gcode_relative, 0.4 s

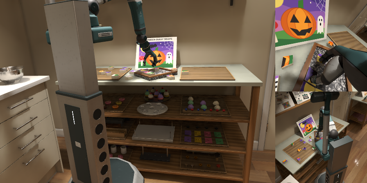R 571 -52 84, 2 33 -94, 80 -57 -18, 54, tips 15 12 124, 21 81 125, 4 82 125. Base. Camera -831 -954 402, 77 56 -31, 57 -82 -6

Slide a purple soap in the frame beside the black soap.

G91 G1 X23.5 Y-55.2 Z1.6 A-6.4 B-0.7 C5.2 S54.3
